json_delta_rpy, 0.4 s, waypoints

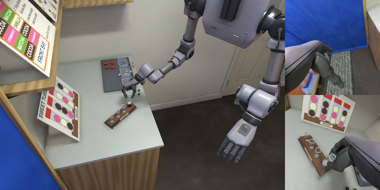R 428 -357 106, 17 12 -98, 61 -80 1, 20, tips 15 29 124, 22 63 126, 5 63 125, -12 43 55, -28 40 51. L 457 313 314, 0 0 -100, -100 0 0, 96, tips 15 12 123, 26 -105 124, 5 -106 125, -16 -106 122, -40 -102 103. Base. Camera 1023 394 1040, -50 -52 -70, -72 69 0

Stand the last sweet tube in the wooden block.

{"right": {"position": {"x": 1.6, "y": 2.4, "z": -3.7}, "rotation": {"roll": 0.1, "pitch": -0.1, "yaw": 0.1}, "grip": 0.05, "thumb": {"thumb_x": 1.9, "thumb_y": 14.7, "thumb_z": -3.9}, "index": {"index_x": -1.0, "index_y": -7.8, "index_z": -2.2}, "middle": {"middle_x": 0.0, "middle_y": -6.0, "middle_z": -2.5}, "ring": {"ring_x": 0.2, "ring_y": 0.1, "ring_z": 0.0}, "little": {"little_x": 0.3, "little_y": -0.3, "little_z": 0.5}}, "left": {"position": {"x": 0.0, "y": -0.4, "z": -0.1}, "rotation": {"roll": -0.1, "pitch": 0.0, "yaw": 0.0}}, "base": {"forward": 0.0, "left": -0.1, "turn_left": 0.0}}
